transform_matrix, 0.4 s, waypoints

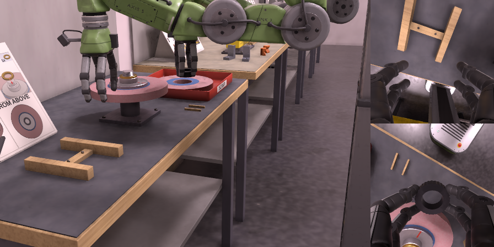R 437 -33 161, 0 1 -100, -51 86 0, 41, tips 19 -28 146, 18 29 146, -18 28 146, -18 -27 146. L 514 326 181, 0 0 -100, 29 -96 0, 80, tips 18 48 147, 18 -48 147, -18 -48 147, -18 48 147. Base. Camera -48 1185 439, 35 -88 -33, -93 -37 -2
right matrix: -0.860 -0.509 0.000 0.437 -0.509 0.860 0.005 -0.033 -0.002 0.004 -1.000 0.161; gripper: 0.041; thumb: 0.019 -0.028 0.146; index: 0.018 0.029 0.146; middle: -0.018 0.028 0.146; ring: -0.018 -0.027 0.146
left matrix: 0.957 0.290 -0.001 0.514 0.290 -0.957 -0.003 0.326 -0.002 0.002 -1.000 0.181; gripper: 0.080; thumb: 0.018 0.048 0.147; index: 0.018 -0.048 0.147; middle: -0.018 -0.048 0.147; ring: -0.018 0.048 0.147
base: 0.000 0.000 0.000

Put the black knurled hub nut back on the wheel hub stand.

right matrix: -0.604 -0.797 -0.004 0.448 -0.797 0.604 0.002 -0.032 0.001 0.005 -1.000 0.188; gripper: 0.026; thumb: 0.018 -0.001 0.135; index: 0.018 -0.011 0.128; middle: -0.018 -0.011 0.128; ring: -0.018 0.011 0.129
left matrix: 0.957 0.290 -0.001 0.514 0.290 -0.957 -0.003 0.327 -0.002 0.003 -1.000 0.181; gripper: 0.079; index: 0.018 -0.047 0.147; ring: -0.018 0.047 0.147
